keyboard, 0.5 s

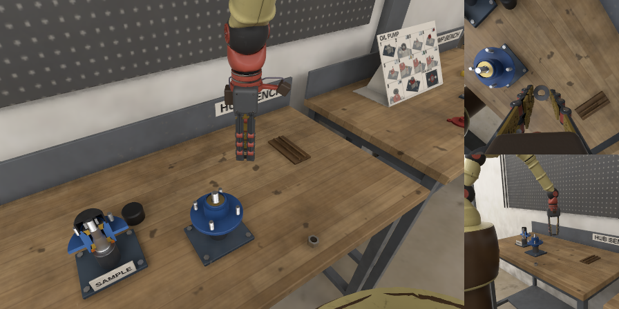R 25 419 559, 0 100 1, 10 -1 100, 36. Base. Camera 595, -1 62 79, 100 2 0

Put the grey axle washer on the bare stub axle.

> a54 r22 s99 q34 x11
